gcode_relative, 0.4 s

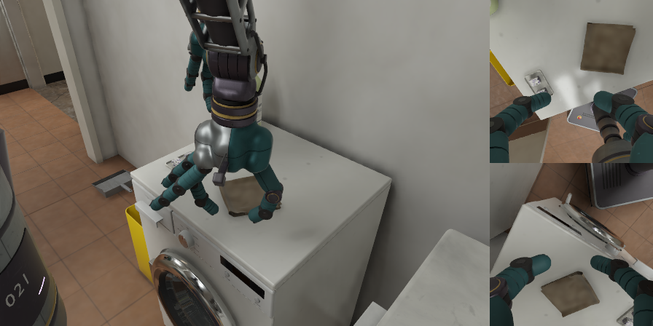R 517 219 975, -3 4 -100, -98 20 4, 67, tips 0 -50 228, 37 162 209, 0 45 230, -37 164 206. L 466 503 1075, -4 -2 -100, 36 -93 0, 72, tips 0 53 230, 37 -164 206, 0 -47 231, -37 -161 210. Camera 541 -377 1506, 0 83 -56, 100 0 0

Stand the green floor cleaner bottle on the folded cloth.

T1 G91 G1 X8.6 Y-45.3 Z17.8 A-1.6 B-0.7 C-12.0 S69.8
T1 M100 (thumb) 0.0 -0.7 0.0
T1 M100 (middle) 0.0 2.5 2.0
T2 G91 G1 X16.2 Y57.6 Z35.0 A0.3 B-1.6 C-38.3 S124.1
T2 M100 (thumb) 0.0 18.7 -0.4
T2 M100 (middle) 0.0 -20.4 1.4
